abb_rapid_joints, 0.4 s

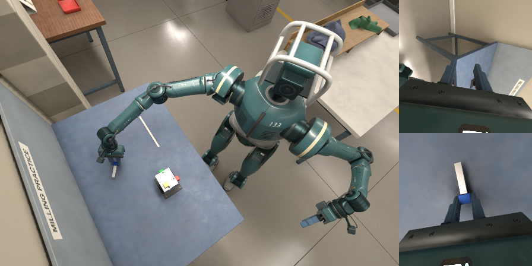R joints 72 49 -81 44 -81 66 -46, 598 -463 27, 24 19 -95, 60 -80 -1, 23. L joints -57 49 74 137 -84 67 66, 311 395 209, 66 -31 -69, 57 -38 72, 38. Torso joints 455. Base. Camera 656 3 1092, -40 -20 -90, -60 79 9
T_ROB_R: MoveAbsJ [72.3,49.4,-81.1,44.0,-81.3,66.1,-46.5], vmax, fine, tool0;
T_ROB_R: g_MoveTo 23.0;
T_ROB_L: MoveAbsJ [-57.1,48.9,74.1,136.7,-83.6,67.4,65.9], vmax, fine, tool0;
T_ROB_L: g_MoveTo 38.0;
Set_torso [455.0];
Set_base [0.0,0.0,0.0];

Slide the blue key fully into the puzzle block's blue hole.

T_ROB_R: MoveAbsJ [82.1,52.7,-86.3,57.0,-82.2,75.0,-21.1], vmax, fine, tool0;
T_ROB_R: g_MoveTo 0.0;
T_ROB_L: MoveAbsJ [-57.1,48.8,73.9,136.7,-83.7,67.2,65.8], vmax, fine, tool0;
Set_torso [455.9];
Set_base [0.0,-0.2,0.0];
